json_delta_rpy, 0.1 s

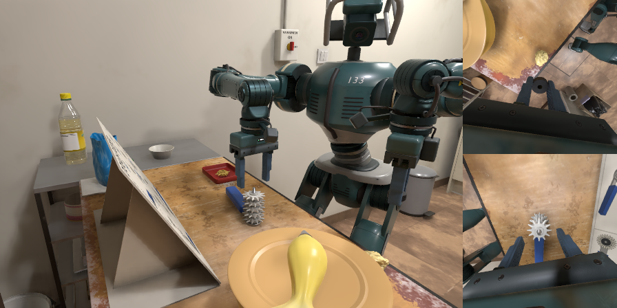R 495 10 123, 0 0 -100, 99 -17 0, 66. L 429 311 167, 0 0 -100, -99 -17 0, 28. Base. Camera 992 469 414, -64 -70 -32, -74 68 0

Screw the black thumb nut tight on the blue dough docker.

{"right": {"position": {"x": -1.2, "y": -3.3, "z": 0.0}, "rotation": {"roll": 0.7, "pitch": -0.4, "yaw": -0.5}}, "left": {"position": {"x": -0.3, "y": -0.8, "z": 0.0}, "grip": 0.00}}
